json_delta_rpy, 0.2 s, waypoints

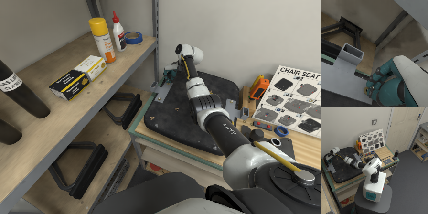R 663 -302 133, 2 6 -100, 79 61 5, 0, tips 15 39 125, 24 53 126, 6 56 125, -10 42 59, -22 41 54. Base. Head -20 50. Camera 74 -30 677, 59 -22 -78, -34 -94 0

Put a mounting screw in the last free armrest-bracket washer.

{"arm": {"position": {"x": 0.2, "y": -0.1, "z": -1.4}, "rotation": {"roll": 0.3, "pitch": 0.7, "yaw": 0.0}, "thumb": {"thumb_x": 0.0, "thumb_y": 6.4, "thumb_z": -1.9}, "index": {"index_x": -0.7, "index_y": -2.2, "index_z": -1.0}, "middle": {"middle_x": 0.7, "middle_y": -3.2, "middle_z": -1.3}, "ring": {"ring_x": 0.2, "ring_y": -0.2, "ring_z": 0.1}, "little": {"little_x": 0.5, "little_y": 0.0, "little_z": 0.1}}}
